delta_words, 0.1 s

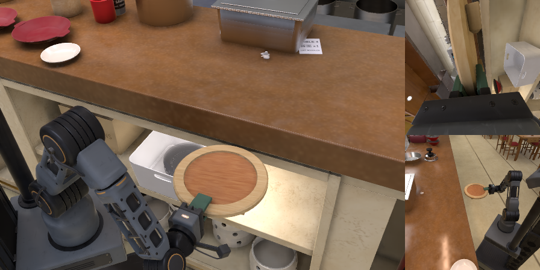R -43 782 654, 45 0 89, -1 100 0, 17. Camera 1705, -4 65 76, 100 6 0

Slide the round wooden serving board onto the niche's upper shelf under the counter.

R down 55 away 2 tipaway 1 close 17
